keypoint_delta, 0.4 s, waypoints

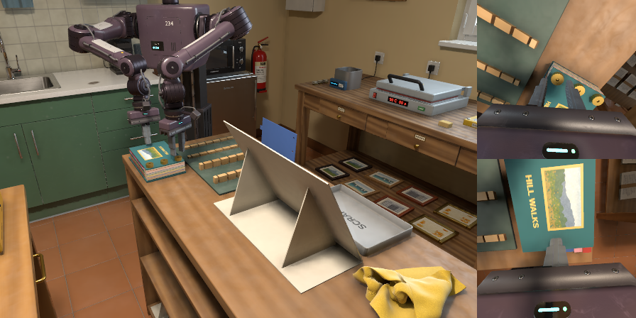R -350 531 1272, 8 98 -15, -86 0 -51, 0. L -215 514 1145, 0 100 0, -56 0 -83, 33. Base. Camera 603, 0 43 90, 100 0 0

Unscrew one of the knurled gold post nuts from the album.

R501510499504500501497500497 L501521500504499520495499476 B500500500
